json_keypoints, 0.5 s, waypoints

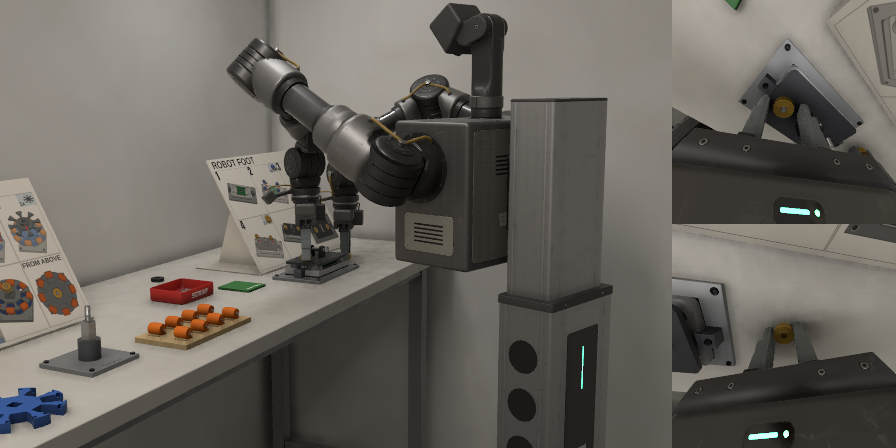R 567 -117 15, 0 0 -100, 63 -78 0, 26. L 482 92 58, 0 0 -100, 75 -67 0, 40. Base. Camera -976 1394 430, 71 -68 -15, -69 -72 -1
{"right": {"points": [566.6, -117.4, 134.9, 552.3, -99.4, 14.9, 581.4, -135.3, 14.9]}, "left": {"points": [482.3, 91.9, 178.1, 504.3, 71.7, 58.1, 459.3, 111.9, 58.2]}, "base": [0.0, 0.0, 0.000]}

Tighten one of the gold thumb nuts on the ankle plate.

{"right": {"points": [561.6, -107.0, 190.3, 552.2, -103.3, 70.3, 571.1, -109.8, 70.3]}, "left": {"points": [460.4, 154.1, 222.4, 490.4, 127.6, 102.3, 430.5, 181.2, 102.5]}}
